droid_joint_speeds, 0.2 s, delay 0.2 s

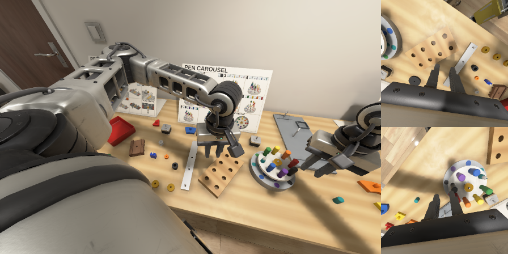R joints 99 28 -108 91 -82 76 -119, 473 -111 910, 0 0 -100, 1 100 0, 24. L joints 90 47 -96 128 -94 85 -56, 330 147 910, 0 0 -100, -68 73 0, 24. Torso joints 393. Base. Head 40 45. Camera 102 52 1269, 54 45 -71, 64 -77 0

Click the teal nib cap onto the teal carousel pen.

[-0.02, 0.36, -0.01, -0.26, -0.03, 0.07, -0.45, 0.72, 0.00, 0.00, 0.00, 0.00, 0.00, 0.00, 0.00, 0.78, 0.000, 0.000, 0.000, 0.00, 0.00, 0.00]
